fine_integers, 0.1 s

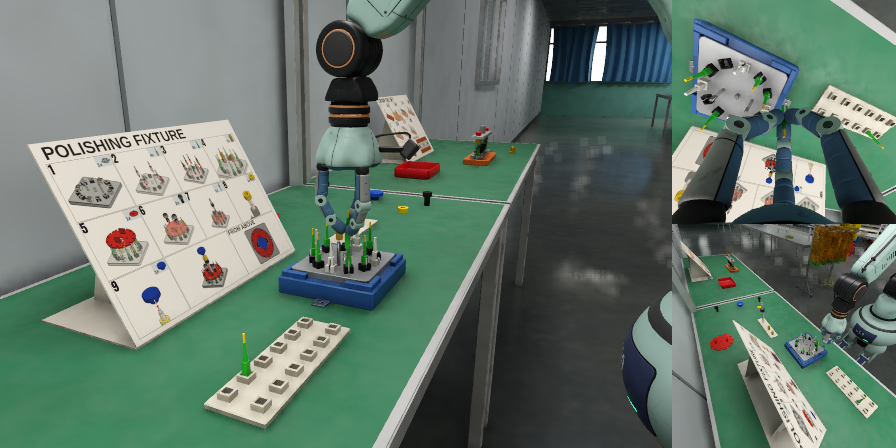R 450 -15 132, 1 1 -100, 12 99 1, 2, tips 0 -9 147, 8 4 147, -8 5 147. Base. Camera 174 649 347, 39 -88 -29, -91 -41 0
44985,-1539,13187,1863,31317,182,221,0,-879,14672,814,427,14657,-817,451,14665,0,0,0

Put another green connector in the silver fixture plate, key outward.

44227,-6518,14987,84,31392,-7,26,0,-636,14612,439,190,14442,-378,203,14436,-2,-1,0
